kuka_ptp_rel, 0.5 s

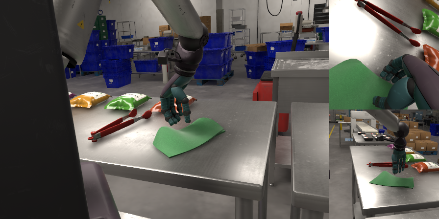R joints 68 33 14 94 17 52 -91, 357 -361 52, -25 -12 -96, 87 41 -27, 43, tips 15 16 125, 21 75 126, 4 75 125, -13 76 122, -29 76 111. Torso joints 677. Camera -332 -66 297, 90 -33 -27, -36 -93 -7

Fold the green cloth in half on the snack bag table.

PTP_REL {A1 12.19, A2 6.83, A3 4.67, A4 -2.19, A5 9.50, A6 2.99, A7 -15.38}
GRIP(55.0)
SET_index({index_x 0.0, index_y 1.1, index_z -1.0})
SET_middle({middle_x -0.7, middle_y 4.8, middle_z 0.6})
SET_ring({ring_x -0.8, ring_y 2.8, ring_z -0.3})
SET_little({little_x 0.7, little_y 4.6, little_z -1.5})
